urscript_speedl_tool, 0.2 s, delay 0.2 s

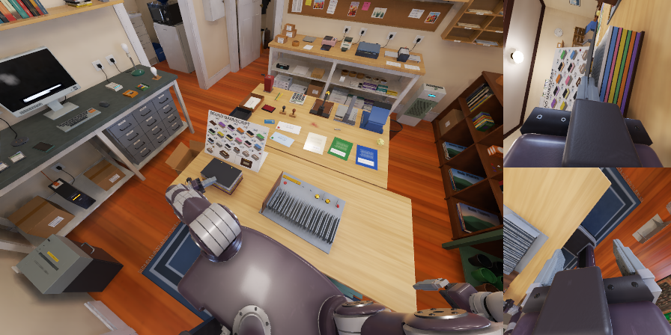R 522 611 -37, 1 100 0, 39 0 -92, 94. L -220 838 526, 87 -1 49, 2 100 -1, 1. Base. Head 33 54. Camera 918, 0 81 59, 100 0 0

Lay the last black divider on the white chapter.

speedl(in_tool([0.000, 0.000, 0.000, 0.00, 0.00, 0.00]), a=5) # right
rq_move(0) # right
speedl(in_tool([-0.002, -0.005, 0.002, -0.12, -0.01, -0.04]), a=5) # left
rq_move(255) # left
set_base([0.000, 0.000, 0.00])
set_head([0.00, 0.00])
